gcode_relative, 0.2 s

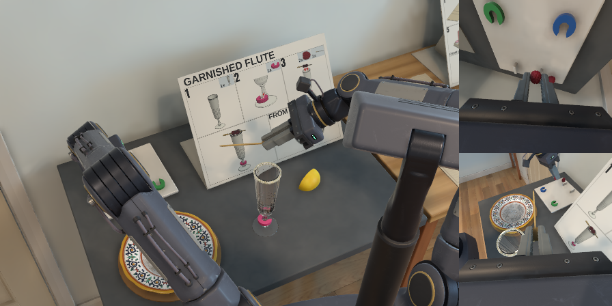R 455 56 241, 7 82 -57, 100 -9 -1, 9. L 600 428 86, 49 -8 -87, -26 93 -24, 18. Base. Camera -421 273 1150, 68 -10 -72, -17 -99 -2

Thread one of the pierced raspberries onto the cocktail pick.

T1 G91 G1 X0.0 Y0.0 Z0.0 A0.0 B0.0 C0.0 S0.0
T2 G91 G1 X-24.5 Y-41.0 Z29.7 A-14.8 B0.5 C0.1 S16.5
